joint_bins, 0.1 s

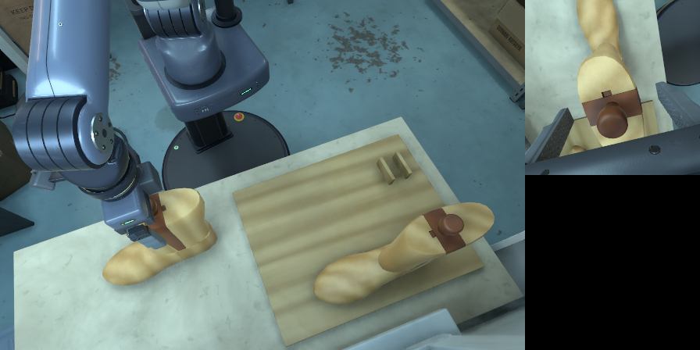R joints 28 29 78 0 73 71, 468 -215 223, 0 0 -100, -99 14 0, 100. Torso joints 505. Base. Camera 726 -116 708, -41 16 -90, 48 87 -7

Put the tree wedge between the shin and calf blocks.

128 125 123 128 135 128 231 128 128 128 128
